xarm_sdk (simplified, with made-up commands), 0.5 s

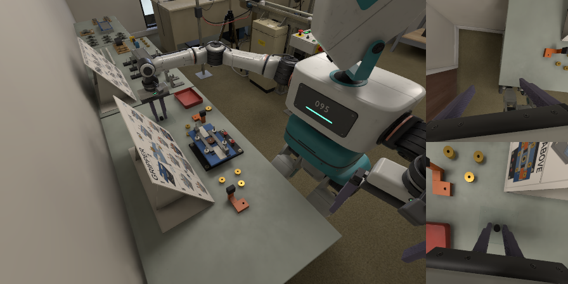R 529 -540 21, 0 0 -100, 100 -3 0, 31. L 346 293 207, 0 0 -100, 23 -97 0, 128. Base. Camera 684 266 651, -32 -60 -73, -85 52 -5
right.set_servo_cartesian([529.3, -539.7, 20.5, -180.0, 0.1, 88.3])
right.set_gripper_position(207)
left.set_servo_cartesian([345.8, 293.1, 207.1, -180.0, -0.2, 13.2])
left.set_gripper_position(850)
base.move(0.0, 0.0, 0.0)

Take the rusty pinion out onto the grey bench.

right.set_servo_cartesian([529.9, -539.1, 27.7, -180.0, 0.1, 88.3])
right.set_gripper_position(262)
left.set_servo_cartesian([345.9, 293.0, 207.1, -180.0, -0.2, 13.3])
base.move(-0.1, 0.0, 0.0)
